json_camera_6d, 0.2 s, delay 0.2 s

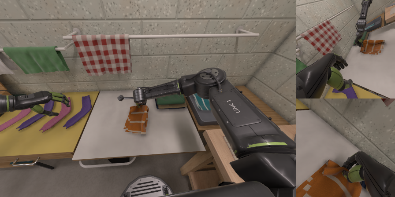R -63 54 700, -1 71 70, -7 -70 71, 0, tips 14 43 123, 22 58 126, 4 58 126, -12 52 122, -27 54 109. L -414 51 475, 23 50 84, -67 71 -24, 45, tips 15 -17 124, 21 -77 126, 4 -77 126, -13 -78 121, -28 -80 110. Base. Head -8 45. Camera 586, 0 -71 -71
{"right": {"position": [-0.063, 0.054, 0.700], "rotation": [-0.998, 0.043, -0.054, -0.068, -0.701, 0.710], "gripper": 0.000, "thumb": [0.014, 0.043, 0.123], "index": [0.022, 0.058, 0.126], "middle": [0.004, 0.058, 0.126], "ring": [-0.012, 0.052, 0.122], "little": [-0.027, 0.054, 0.109]}, "left": {"position": [-0.414, 0.051, 0.475], "rotation": [0.709, 0.506, -0.491, -0.668, 0.706, -0.236], "gripper": 0.045, "thumb": [0.015, -0.017, 0.124], "index": [0.021, -0.077, 0.126], "middle": [0.004, -0.077, 0.126], "ring": [-0.013, -0.078, 0.121], "little": [-0.028, -0.080, 0.110]}, "base": [0.000, 0.000, 0.000], "head": [-0.139, 0.785]}

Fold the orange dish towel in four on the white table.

{"right": {"position": [-0.063, 0.051, 0.722], "rotation": [-1.000, 0.001, -0.007, -0.006, -0.705, 0.709], "gripper": 0.000, "thumb": [0.018, 0.063, 0.114], "index": [0.021, 0.044, 0.120], "middle": [0.004, 0.050, 0.122], "ring": [-0.012, 0.051, 0.121], "little": [-0.027, 0.053, 0.109]}, "left": {"position": [-0.414, 0.051, 0.476], "rotation": [0.709, 0.505, -0.492, -0.668, 0.706, -0.237], "gripper": 0.045, "thumb": [0.015, -0.017, 0.124], "index": [0.021, -0.077, 0.126], "middle": [0.004, -0.077, 0.126], "ring": [-0.013, -0.078, 0.121], "little": [-0.028, -0.079, 0.110]}, "base": [0.000, 0.000, 0.000], "head": [-0.142, 0.786]}
